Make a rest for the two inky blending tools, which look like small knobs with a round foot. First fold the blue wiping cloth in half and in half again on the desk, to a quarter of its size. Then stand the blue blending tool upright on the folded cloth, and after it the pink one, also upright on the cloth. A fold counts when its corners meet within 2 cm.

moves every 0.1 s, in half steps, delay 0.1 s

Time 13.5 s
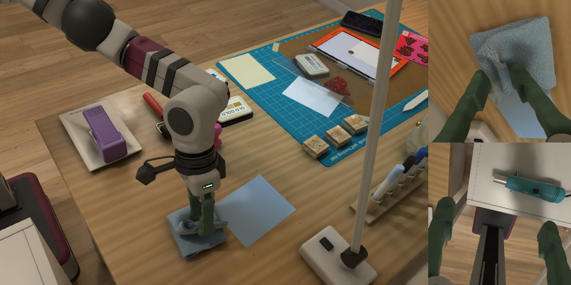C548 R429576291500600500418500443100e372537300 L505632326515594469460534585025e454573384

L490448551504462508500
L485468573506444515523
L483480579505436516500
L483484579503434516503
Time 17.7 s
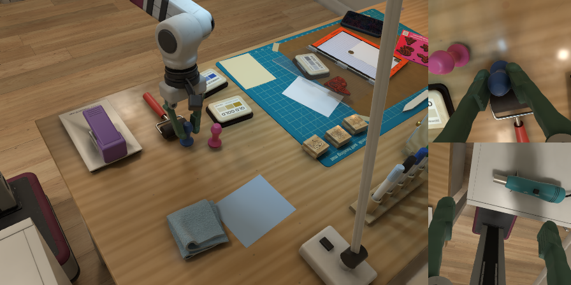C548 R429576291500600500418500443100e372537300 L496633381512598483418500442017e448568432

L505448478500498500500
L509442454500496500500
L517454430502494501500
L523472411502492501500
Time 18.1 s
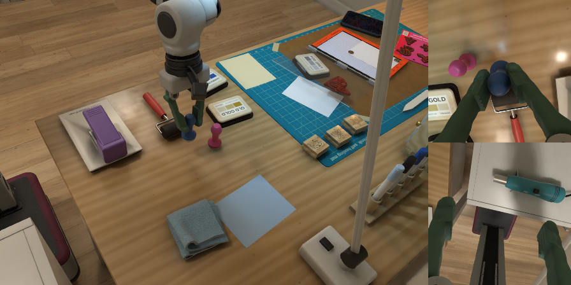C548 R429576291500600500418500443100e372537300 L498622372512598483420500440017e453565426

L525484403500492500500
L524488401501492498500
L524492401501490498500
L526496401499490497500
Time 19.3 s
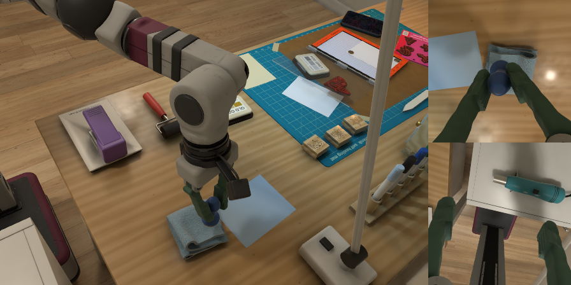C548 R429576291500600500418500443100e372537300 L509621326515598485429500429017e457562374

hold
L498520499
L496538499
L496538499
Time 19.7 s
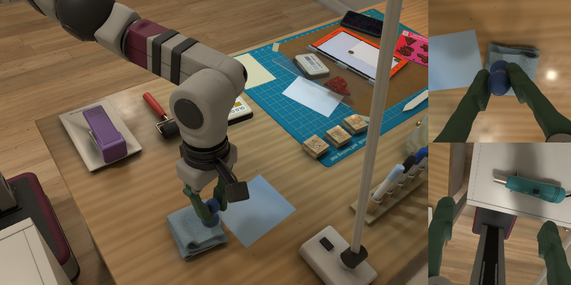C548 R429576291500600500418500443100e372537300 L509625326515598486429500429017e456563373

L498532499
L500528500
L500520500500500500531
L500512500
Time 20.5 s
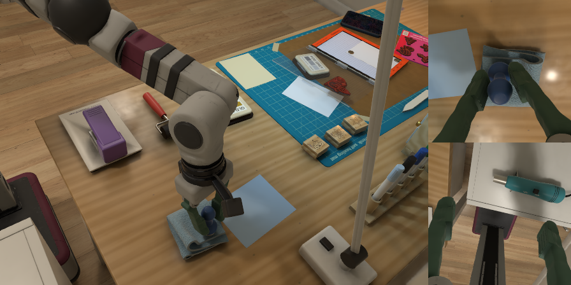C548 R429576291500600500418500443100e372537300 L509632325514598486429500429031e456562370

hold
hold
hold
hold
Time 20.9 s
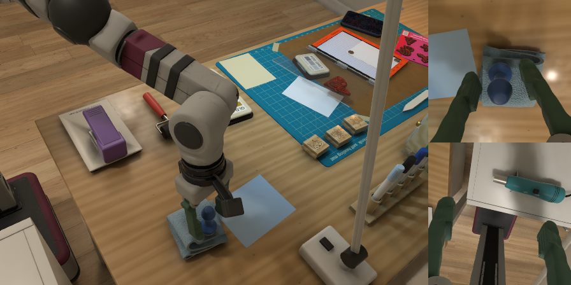C548 R429576291500600500418500443100e372537300 L509632325514598486429500429048e456562370

L497476503
L493450508
L490440518500498500500
L490442530500492500500
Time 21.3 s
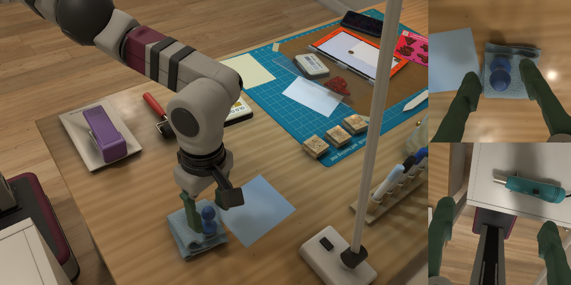C548 R429576291500600500418500443100e372537300 L507622328515598486430500428048e456566377

L497458562500482500500
L501476593499472502500
L503488606499468502500
L505496609499466502500
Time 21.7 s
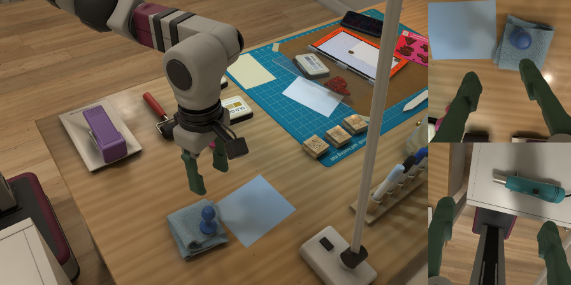C548 R429576291500600500418500443100e372537300 L508617345518598488444500417048e458569396

L504502611499466502500
L505506609502466501500
L503512606502466501500
L503518602499468502500
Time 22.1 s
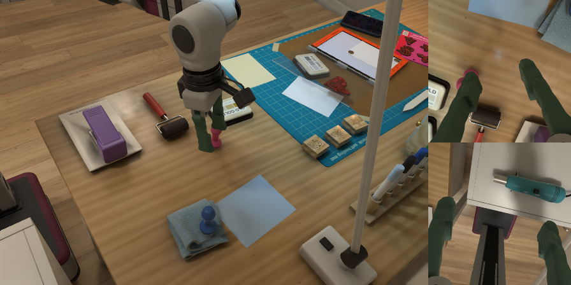C548 R429576291500600500418500443100e372537300 L509619369520598493468500405048e456566416

L504518585500474500500
L503516562500480500500
L500510532
L499502508502498501500
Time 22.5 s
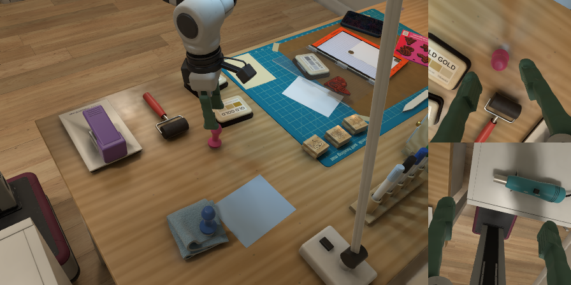C548 R429576291500600500418500443100e372537300 L510622383521598496482499402048e454563425

hold
hold
L505520497
L509540497
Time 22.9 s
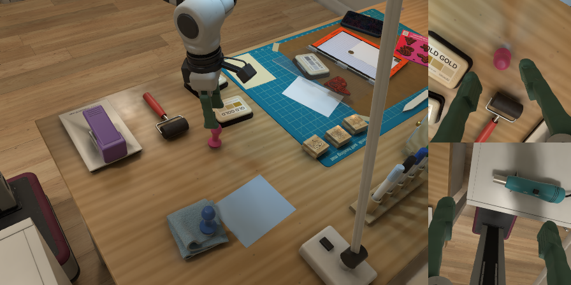C548 R429576291500600500418500443100e372537300 L510624383520598497482500402048e454564424

L509542497
L508536496
L507532498
L504528499
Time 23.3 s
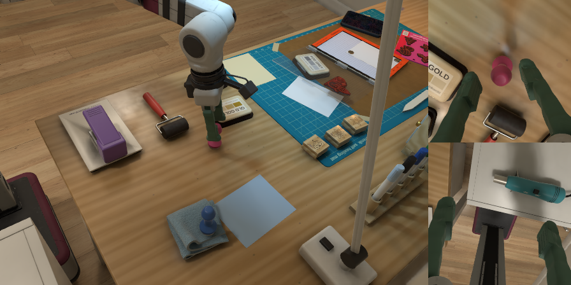C548 R429576291500600500418500443100e372537300 L512633382520598497482500402048e454569419

L502516501
hold
L500500500
L500500500500500500460
L500500500500500500460
L500498500500498500460
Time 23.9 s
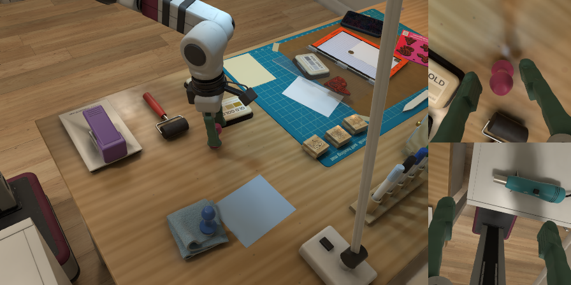C548 R429576291500600500418500443100e372537300 L512635382520598497482500402048e453570418

hold
hold
L500500500500502500460
L500500500500502500465
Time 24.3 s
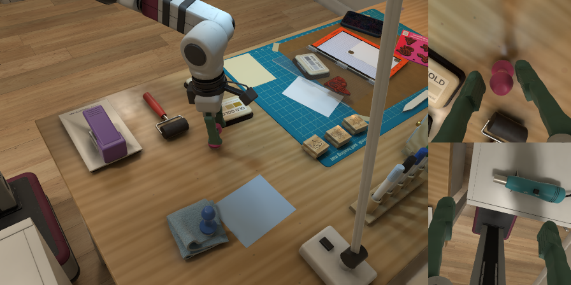C548 R429576291500600500418500443100e372537300 L513635382520598497483500402030e453570418

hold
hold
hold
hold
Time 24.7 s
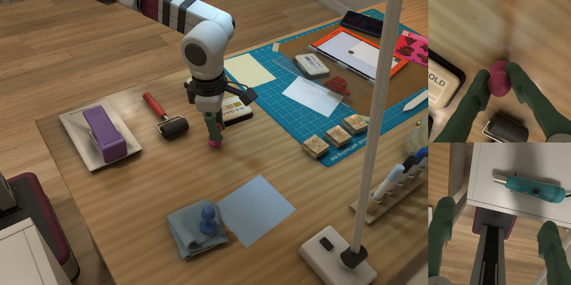C548 R429576291500600500418500443100e372537300 L513635382520598497482500402017e453570418

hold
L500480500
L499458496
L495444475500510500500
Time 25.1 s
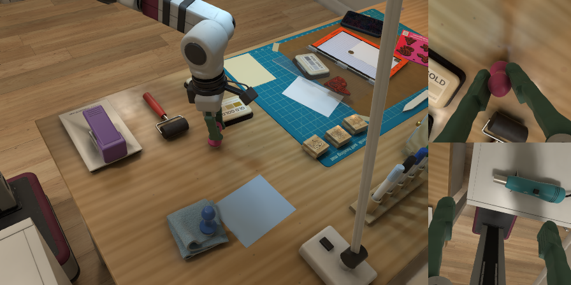C548 R429576291500600500418500443100e372537300 L513632382521598497482500402017e454568419

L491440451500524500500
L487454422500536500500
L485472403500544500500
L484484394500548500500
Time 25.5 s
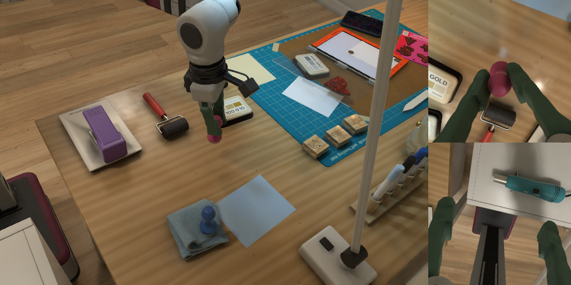C548 R429576291500600500418500443100e372537300 L510621369520598492462500408018e457567412

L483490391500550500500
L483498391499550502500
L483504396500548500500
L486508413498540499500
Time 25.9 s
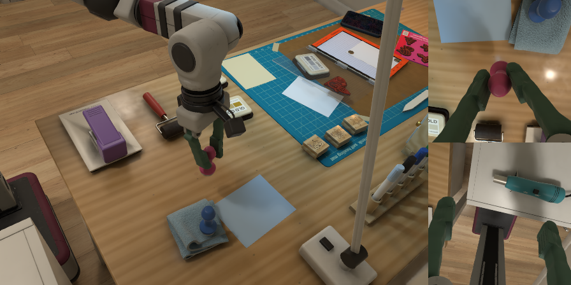C548 R429576291500600500418500443100e372537300 L506620345514598486430500429018e457569394

L489510437498528499500
L493506468498516499500
L499500491
hold
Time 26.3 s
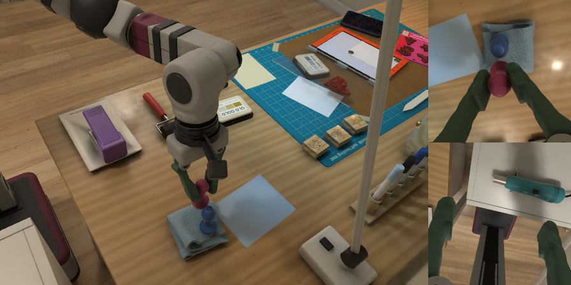C548 R429576291500600500418500443100e372537300 L504621333512598483418500443017e457569387

hold
hold
hold
L499516502
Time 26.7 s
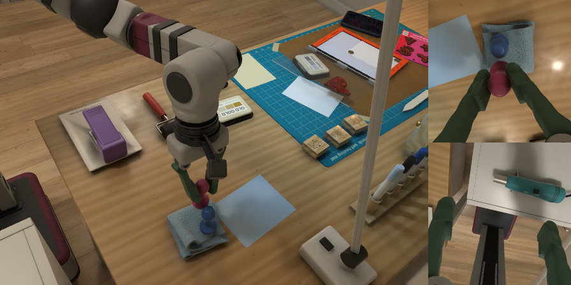C548 R429576291500600500418500443100e372537300 L504621334512598482418500443017e457569387

L499530502
L500530500
L500524500501500498500
L500522500
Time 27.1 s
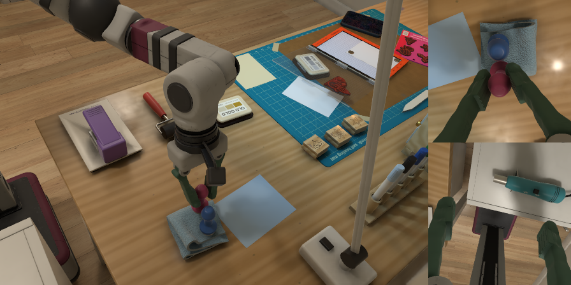C548 R429576291500600500418500443100e372537300 L504627334512598483418500443017e456571386

L498518499500500500531
L500508500
L500502500
hold
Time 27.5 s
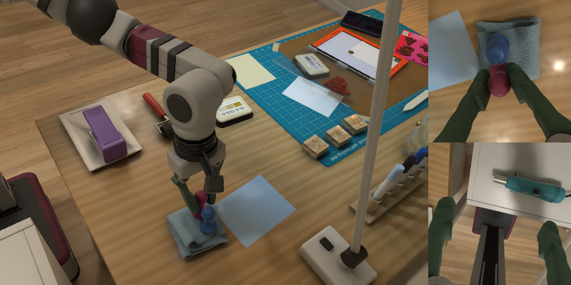C548 R429576291500600500418500443100e372537300 L504630334512598483418500443017e455572385

hold
hold
hold
hold
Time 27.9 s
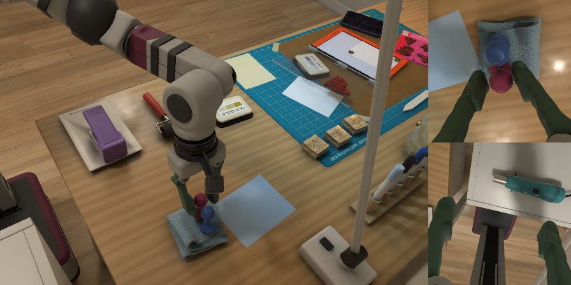C548 R429576291500600500418500443100e372537300 L504630334512598483418500443039e455572385

hold
hold
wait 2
L496472505
L493444508500500500506
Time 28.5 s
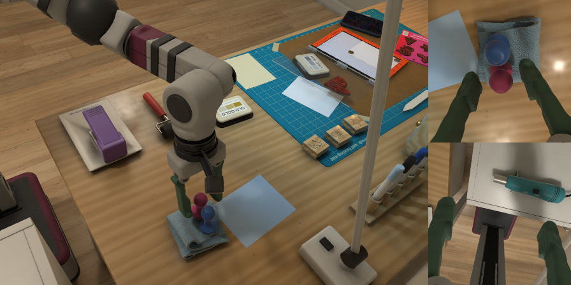C548 R429576291500600500418500443100e372537300 L504629334512598483418500443048e455572386

L492430510
L492424512502500501522
L492414510
L493408508500500500532
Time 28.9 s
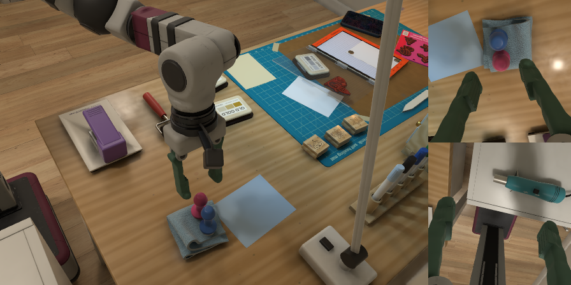C548 R429576291500600500418500443100e372537300 L503613336512598483418501443048e458567391

L494420506
L494442504
L497468503
hold
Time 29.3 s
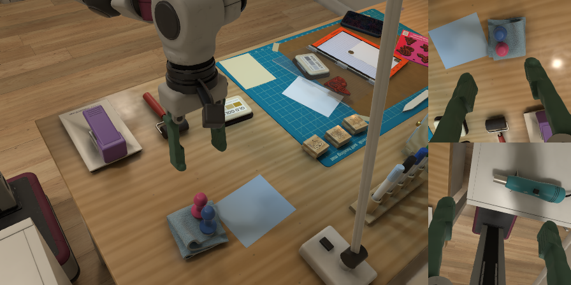C548 R429576291500600500418500443100e372537300 L502598338513598483418501443068e461562393

hold
hold
hold
hold
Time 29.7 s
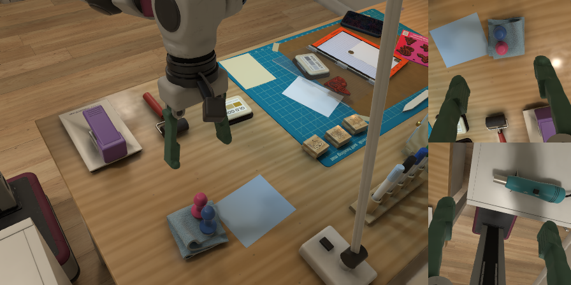C548 R429576291500600500418500443100e372537300 L502598338512598483418500443080e461561393

hold
hold
hold
hold
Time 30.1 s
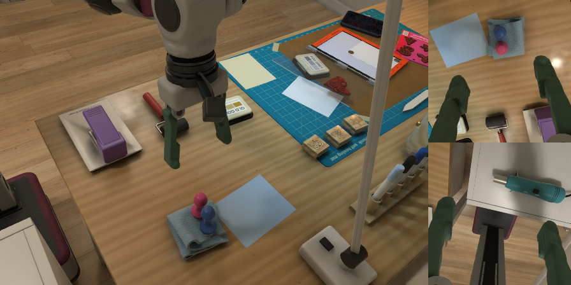C548 R429576291500600500418500443100e372537300 L502598338512598483418500443080e461561393

hold
hold
hold
hold
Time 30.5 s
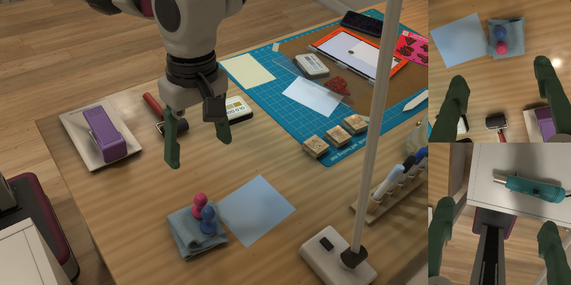C548 R429576291500600500418500443100e372537300 L502598338512598483418500443080e461561393

done
